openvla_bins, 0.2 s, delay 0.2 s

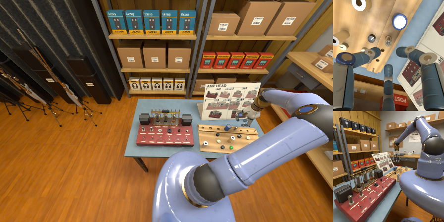R 521 73 764, 0 62 79, 16 -78 61, 33, tips 0 -24 146, 21 12 147, -21 12 147. Base. Head 0 52. Camera 792, 0 -61 -79

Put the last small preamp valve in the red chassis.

129 129 129 128 128 128 60 128 128 128 128 128 128 128 128 128 128 128 128 128 128
